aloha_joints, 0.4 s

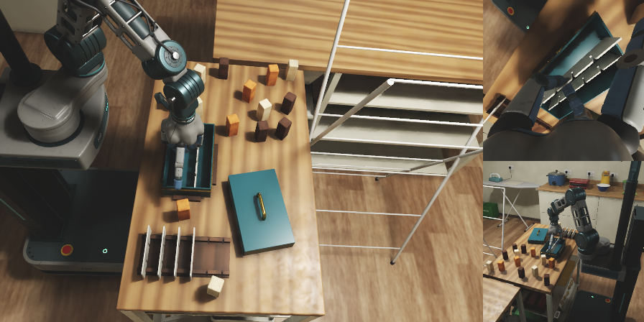R joints -64 97 19 114 3 49 -34, 411 -43 90, -6 0 -100, 100 -1 -6, 0, tips 0 -9 158, 127 0 135, 0 8 157, -127 0 135. Torso joints 594. Base. Camera 492 -594 1011, 9 49 -87, 100 0 10
[-1.125, 1.692, 0.332, 1.998, 0.050, 0.860, -0.593, 0.00, 0.000, -0.009, 0.158, 0.127, 0.000, 0.135, 0.000, 0.008, 0.157, -0.127, 0.000, 0.135, 0.594, 0.000, 0.000, 0.000]

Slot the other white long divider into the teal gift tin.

[-1.125, 1.690, 0.344, 2.003, 0.050, 0.842, -0.591, 0.00, 0.000, 0.000, 0.153, 0.127, 0.000, 0.135, 0.000, -0.005, 0.150, -0.126, 0.000, 0.135, 0.594, 0.000, 0.000, 0.000]
